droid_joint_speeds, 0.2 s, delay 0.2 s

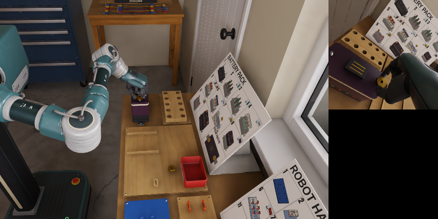R joints 79 20 -81 110 43 -95 81, 522 67 126, 3 -1 -100, 100 4 3, 10, tips 15 30 124, 15 65 125, 7 45 63, -10 43 56, -22 42 51. Torso joints 605. Camera 563 -749 758, 6 75 -65, 100 -6 2

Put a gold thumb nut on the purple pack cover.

[-0.02, 0.01, -0.01, 0.00, -0.02, 0.01, 0.00, 1.00, 0.000, 0.000, 0.000, 0.000, 0.000, 0.000, 0.000, 0.000, 0.000, 0.000, 0.000, 0.000, 0.000, 0.000, 0.000, 0.000]
